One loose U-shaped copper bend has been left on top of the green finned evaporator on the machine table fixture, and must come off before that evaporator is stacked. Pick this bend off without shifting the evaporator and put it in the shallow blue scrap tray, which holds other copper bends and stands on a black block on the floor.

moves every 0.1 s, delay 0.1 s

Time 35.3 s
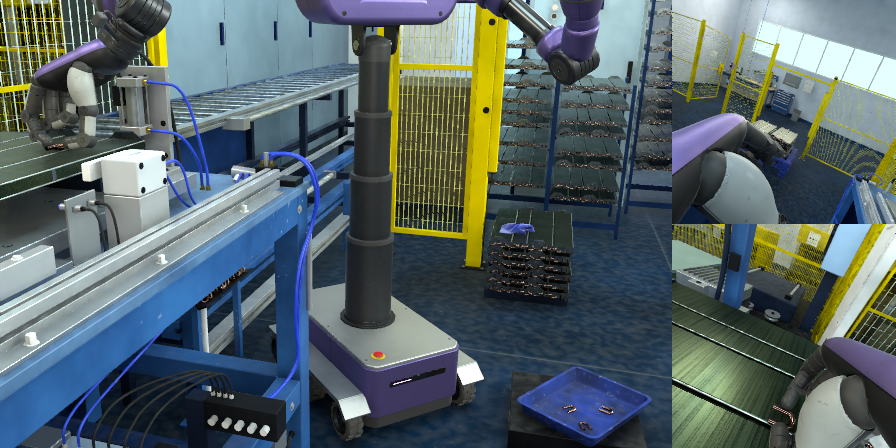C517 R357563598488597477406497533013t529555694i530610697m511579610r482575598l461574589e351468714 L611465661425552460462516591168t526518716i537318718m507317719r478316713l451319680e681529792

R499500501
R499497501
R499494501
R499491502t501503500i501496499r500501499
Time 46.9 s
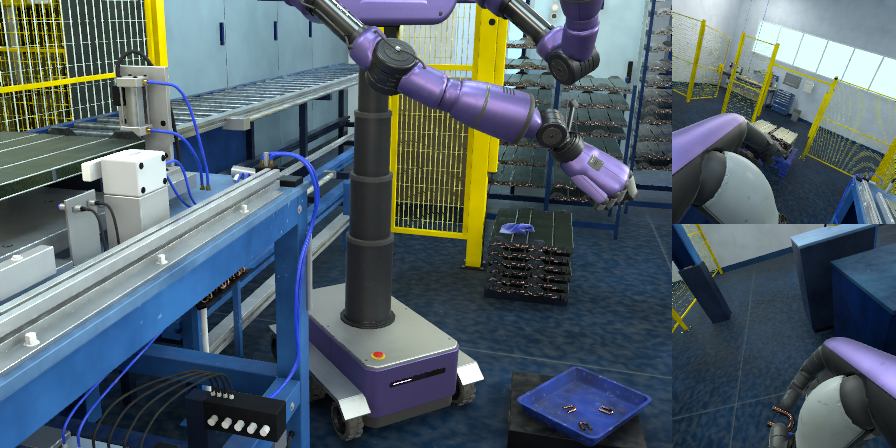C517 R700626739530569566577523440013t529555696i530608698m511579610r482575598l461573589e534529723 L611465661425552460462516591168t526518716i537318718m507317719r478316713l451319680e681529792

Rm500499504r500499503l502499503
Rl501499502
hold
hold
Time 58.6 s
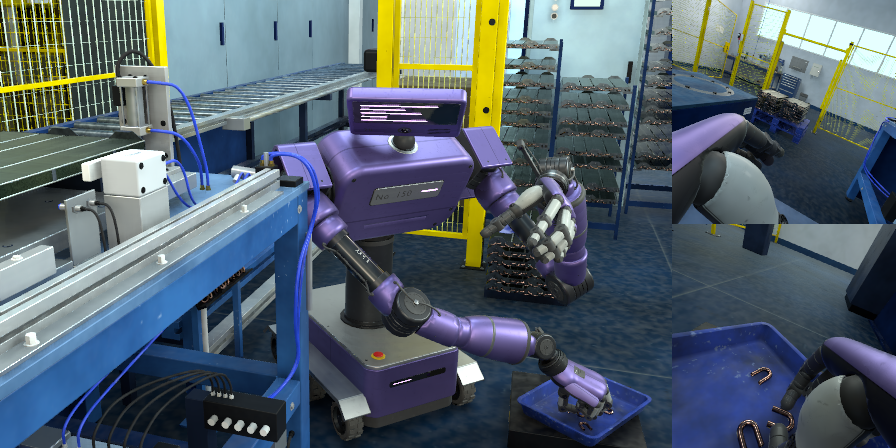C517 R705813744512596524595496468012t529555696i530607697m511579610r483575598l461573589e551704712 L611631661425553460462515591168t526518716i537318718m507317719r478316713l451319680e690703769

R499504501e501504507
Re501503506
hold
hold
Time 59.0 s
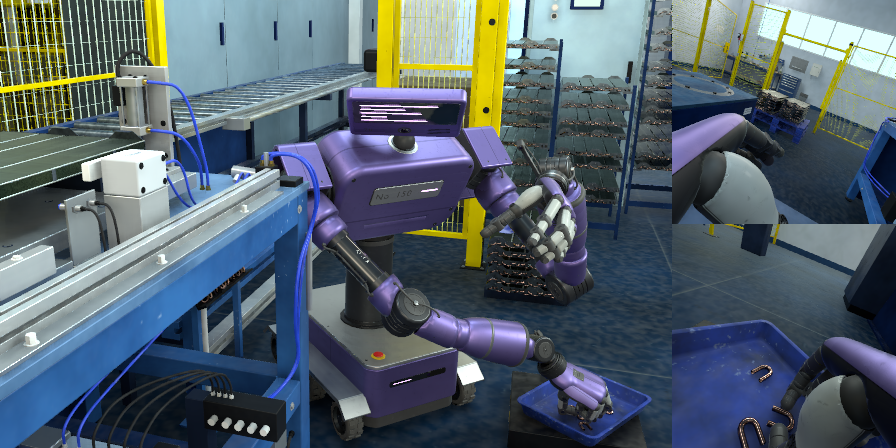C517 R705815743513596524594495467012t529555696i530608698m511579610r483575598l461573589e551705713 L611631661425552460462515591168t526518716i537318718m507317719r478316713l451319680e690704769

Rt501504499i501496499
Rt500501500i500499500
Rt500499500i500501500l500500501
Rt500497500i500503500l500500501
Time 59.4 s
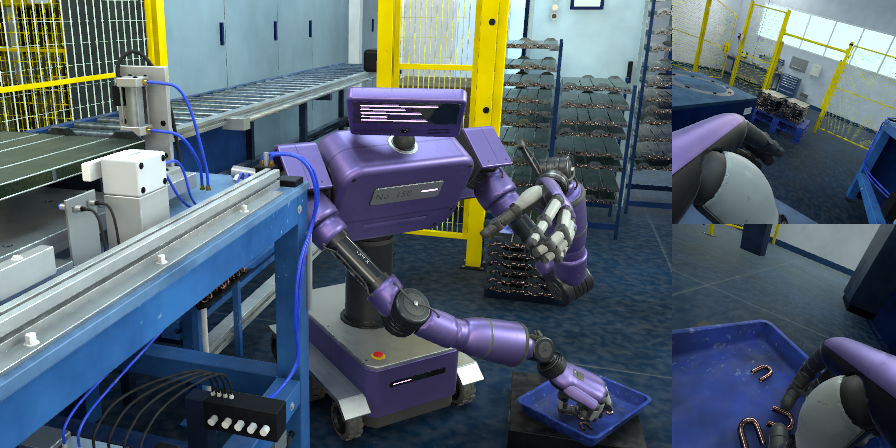C517 R705815743513596524594495467012t529555696i530608698m511579610r483575598l461573589e551705713 L611631661425552460462515591168t526518716i537318718m507317719r478316713l451319680e690704769

R498500500t500496500i500503499l501500500
Rt500496500i500504499l501500500
Ri499503500m500498507r500499503l501499503
Rm500497512r500500507l502495506
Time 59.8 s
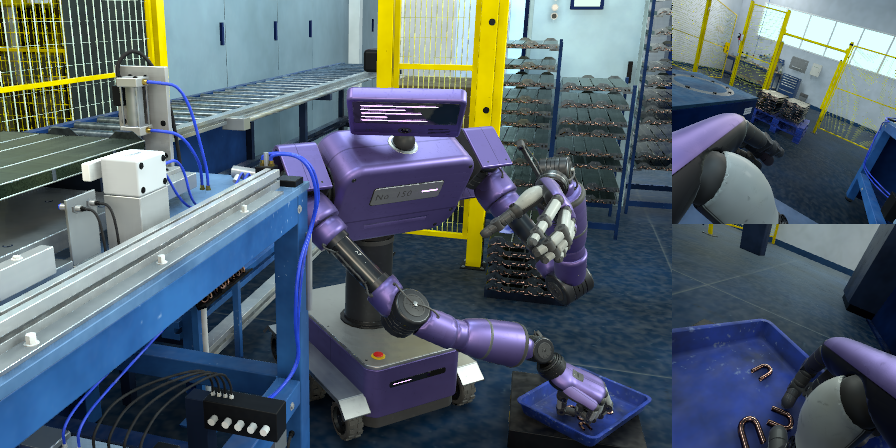C517 R705816743514596523594495467018t529551696i530612697m511579610r483575598l461573590e550706713 L611631661425552460462515591168t526518716i537318718m507317719r478316713l451319680e690704769

Rm500497513r500498508l501498505
Ri500501500m499500511l501498508
R499496501m499501507r500495507l501499507
R499489501r500497506l501499507
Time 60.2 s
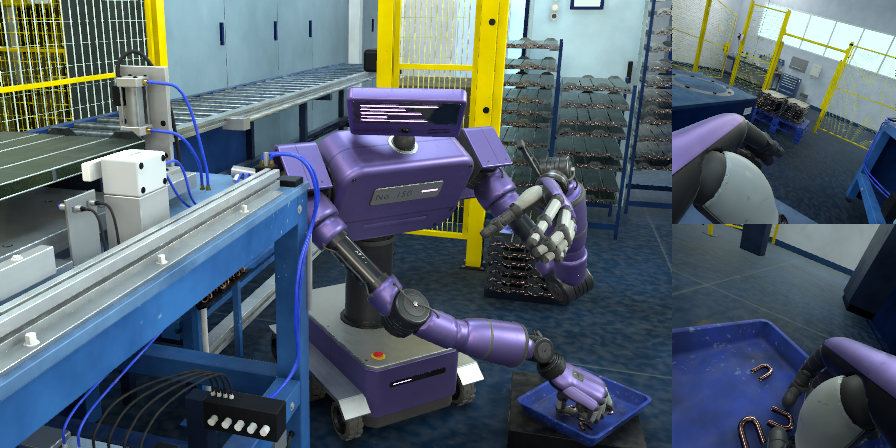C517 R705816743514596524594495467019t529549696i529614698m511575625r483573607l462570597e550706713 L611631661425552460462515591168t526518716i537318718m507317719r478316713l451319680e690704769

R500480500m500500502r500498505l501500503
R500471500501499500500m500500502r500500503l501500502
R500462502503499499500t499496500i499504500r500501503
R500454501505499499500r500501502
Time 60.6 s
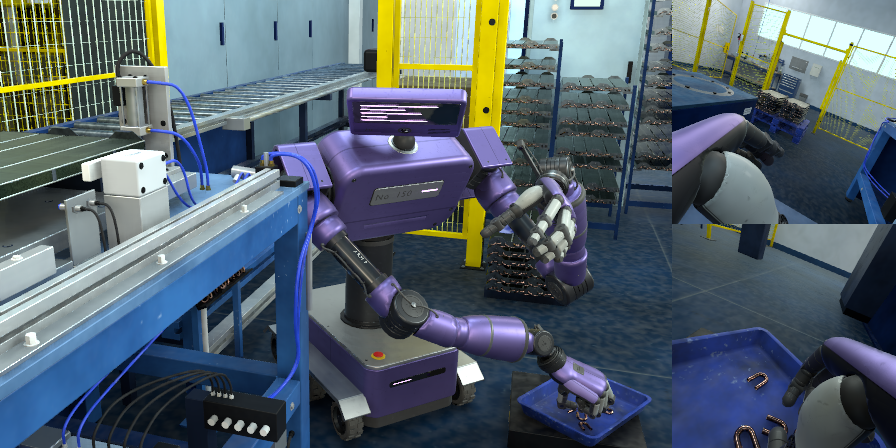C517 R705807743515596524594494466020t529549696i529615698m511576629r483570614l463569604e549705708 L611631661425552460462515591168t526518716i537318718m507317719r478316713l451319680e690704769

R501449502508499498500t500497500e494490478
R501447501509498497500e493490479
R501452502510498497500e494490481
R502462502509498498500e497491485
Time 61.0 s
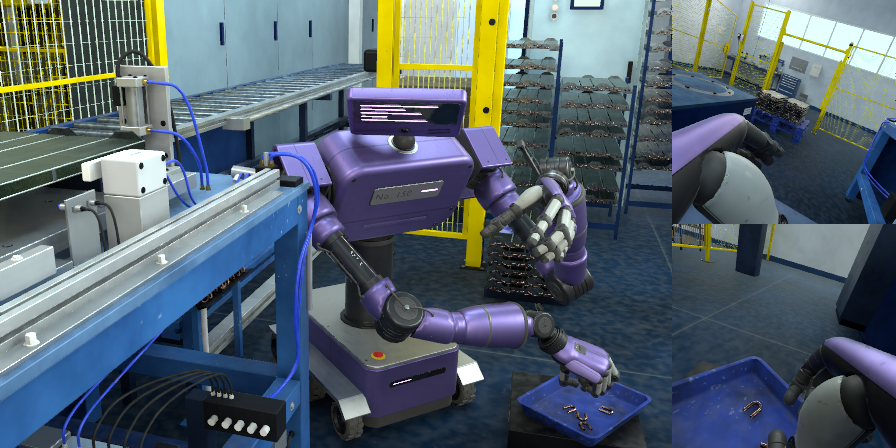C517 R706785743521593532593491465026t529546696i529619698m511576630r483571615l463569604e543702697 L611631661425552460462515591168t526518716i537318718m507317719r478316713l451319680e690704770

R501475502506499499500e499494491
R500488501504499500500
R500496501502499500500
hold
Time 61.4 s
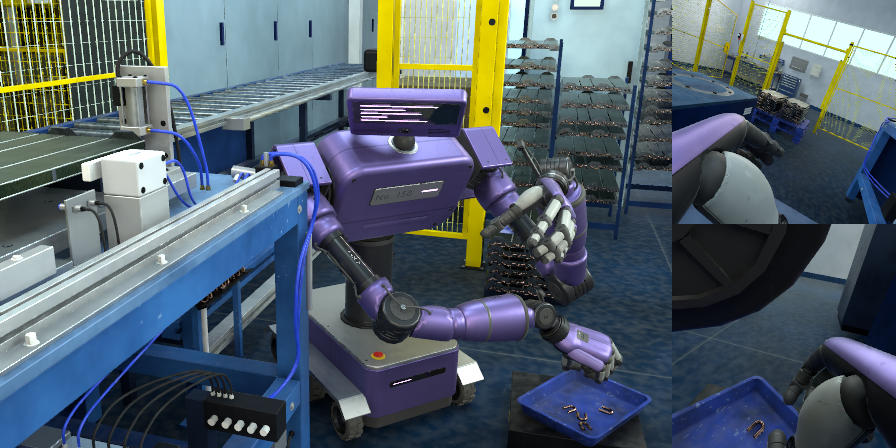C517 R707773744523589539593491465026t529545696i529619698m511576630r483571615l463569604e542699692 L611631661425552460462515591168t526518716i537318718m507317719r478316713l451319680e690704769

hold
hold
hold
hold
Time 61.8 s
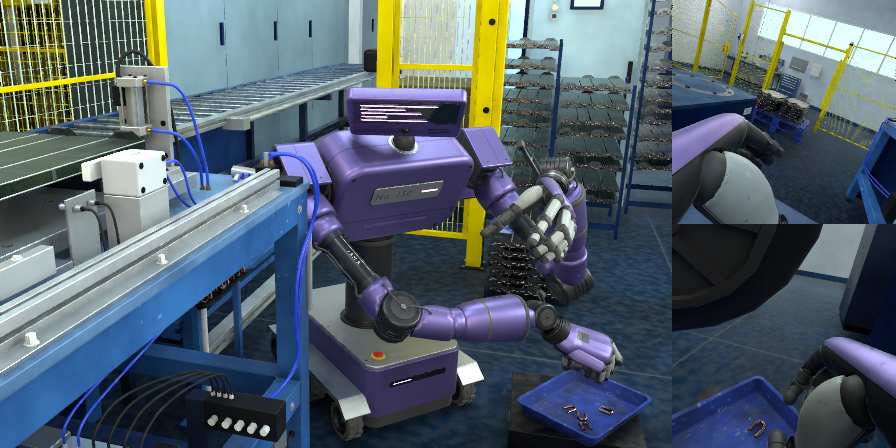C517 R707773744523589540594491466026t529545696i529619698m511576630r483571615l463569604e542699692 L611631661425552460462515591168t526518716i537318718m507317719r478316713l451319680e690704769

hold
R499499501
hold
hold
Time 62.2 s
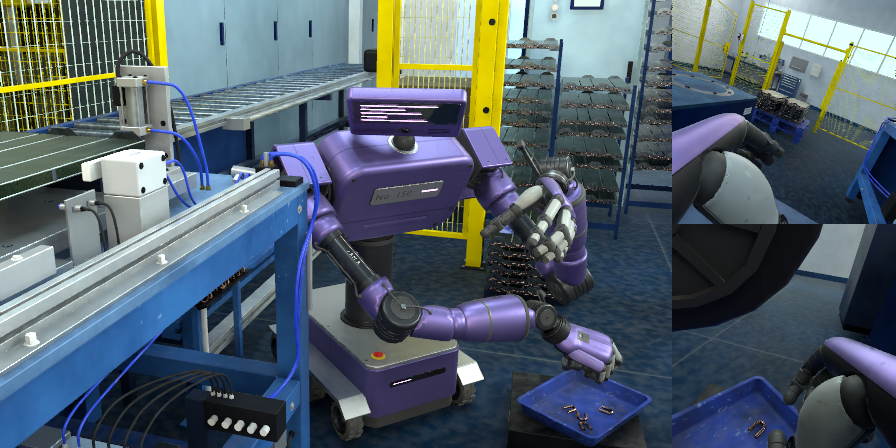C517 R707773744523589540594491466026t529545696i529619698m511576630r483571615l463569604e542699692 L611631661425552460462515591168t526518716i537318718m507317719r478316713l451319680e690704769

hold
hold
hold
hold
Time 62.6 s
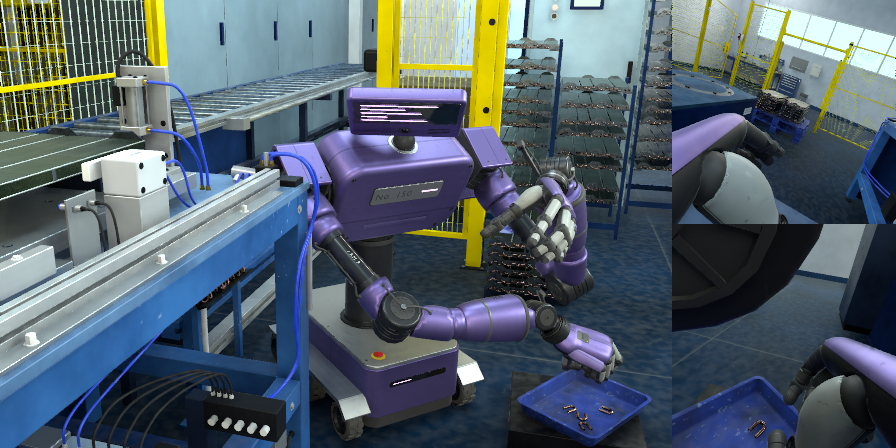C517 R707773744523589540594491466026t529545696i529619698m511576630r483571615l463569604e542699692 L611631661425552460462515591168t526518716i537318718m507317719r478316713l451319680e690704769

done
